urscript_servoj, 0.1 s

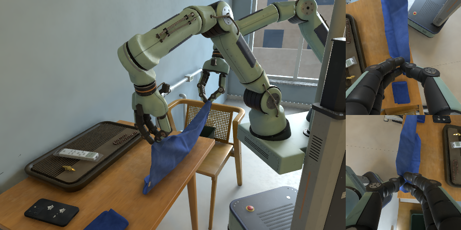R joints -67 49 11 82 -5 61 7, 152 427 1000, -29 37 -88, 69 72 7, 0, tips 0 -7 177, 15 9 179, -15 11 179. L joints 97 13 -26 77 -13 109 -124, -99 722 1000, 22 -16 -96, -80 -59 -8, 0, tips 0 3 175, 15 -6 176, -15 -13 179. Torso joints 400. Camera -782 873 1384, 87 -26 -41, -30 -95 -4
servoj([-1.1738, 0.8565, 0.1862, 1.4318, -0.0815, 1.0582, 0.1149]) # right
rq_move(255) # right
set_thumb([0.000, -0.007, 0.177]) # right
set_index([0.015, 0.009, 0.179]) # right
set_middle([-0.015, 0.011, 0.179]) # right
servoj([1.6966, 0.2256, -0.4599, 1.3445, -0.2235, 1.8973, -2.1660]) # left
rq_move(255) # left
set_thumb([0.000, 0.003, 0.175]) # left
set_index([0.015, -0.006, 0.176]) # left
set_middle([-0.015, -0.013, 0.179]) # left
set_torso([0.400])

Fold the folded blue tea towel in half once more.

servoj([-1.1467, 0.7942, 0.2097, 1.4969, 0.0021, 0.9896, 0.1643]) # right
set_thumb([0.000, 0.009, 0.169]) # right
set_index([0.015, -0.005, 0.173]) # right
set_middle([-0.015, -0.003, 0.173]) # right
servoj([1.7612, 0.2404, -0.4944, 1.2867, -0.2600, 2.0599, -2.1643]) # left
set_thumb([0.000, -0.008, 0.169]) # left
set_index([0.015, 0.000, 0.173]) # left
set_middle([-0.015, 0.001, 0.173]) # left
